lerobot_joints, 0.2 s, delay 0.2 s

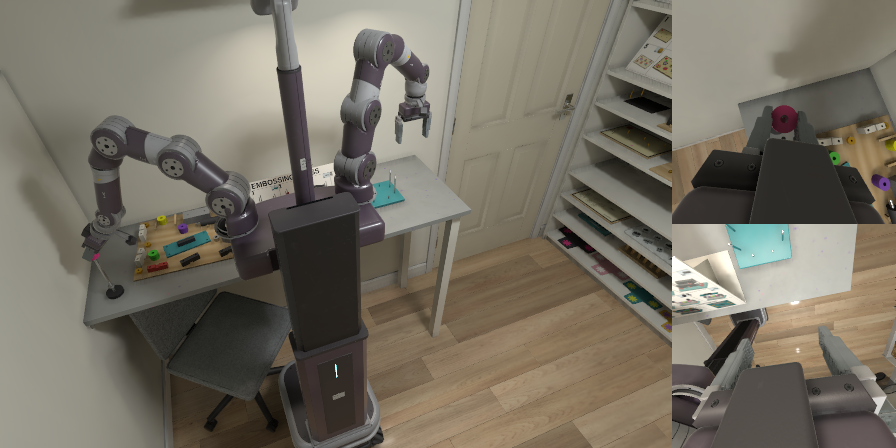R joints 59 12 -2 118 0 53 -59, 230 -470 387, 0 0 -100, 0 -100 0, 94. L joints 67 40 15 106 -5 -22 3, 270 660 205, 28 58 -77, 90 -44 0, 33. Torso joints 958. Base. Camera -912 182 1094, 73 -22 -65, -33 -94 -5
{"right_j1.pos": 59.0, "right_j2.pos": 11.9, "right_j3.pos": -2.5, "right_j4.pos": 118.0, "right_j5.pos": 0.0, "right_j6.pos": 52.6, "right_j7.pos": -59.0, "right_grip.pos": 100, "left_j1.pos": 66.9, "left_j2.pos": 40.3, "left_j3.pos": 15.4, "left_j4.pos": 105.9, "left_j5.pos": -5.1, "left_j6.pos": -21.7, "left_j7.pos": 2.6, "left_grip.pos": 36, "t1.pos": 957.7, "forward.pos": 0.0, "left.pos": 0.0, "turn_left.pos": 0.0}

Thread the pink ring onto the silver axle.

{"right_j1.pos": 59.0, "right_j2.pos": 11.9, "right_j3.pos": -2.5, "right_j4.pos": 118.0, "right_j5.pos": 0.0, "right_j6.pos": 52.6, "right_j7.pos": -59.0, "right_grip.pos": 100, "left_j1.pos": 66.9, "left_j2.pos": 40.9, "left_j3.pos": 15.7, "left_j4.pos": 105.6, "left_j5.pos": -4.9, "left_j6.pos": -22.3, "left_j7.pos": 2.4, "left_grip.pos": 0, "t1.pos": 957.7, "forward.pos": -0.1, "left.pos": -0.1, "turn_left.pos": 0.0}
